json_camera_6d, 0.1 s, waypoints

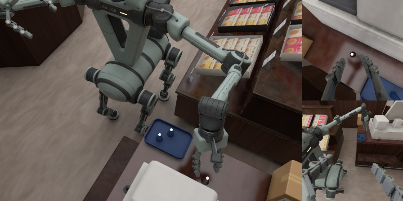R -362 -262 782, 75 58 32, -50 81 -31, 116. L 176 214 730, 8 81 59, -98 18 -11, 51. Camera 1623, 0 -53 -85
{"right": {"position": [-0.362, -0.262, 0.782], "rotation": [0.441, -0.070, -0.895, -0.495, 0.813, -0.308], "gripper": 0.116}, "left": {"position": [0.176, 0.214, 0.730], "rotation": [0.190, 0.566, -0.802, -0.979, 0.176, -0.107], "gripper": 0.051}}

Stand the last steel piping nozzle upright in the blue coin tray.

{"right": {"position": [-0.362, -0.262, 0.782], "rotation": [0.441, -0.070, -0.895, -0.495, 0.813, -0.307], "gripper": 0.116}, "left": {"position": [0.177, 0.226, 0.738], "rotation": [0.182, 0.565, -0.805, -0.980, 0.168, -0.103], "gripper": 0.051}}
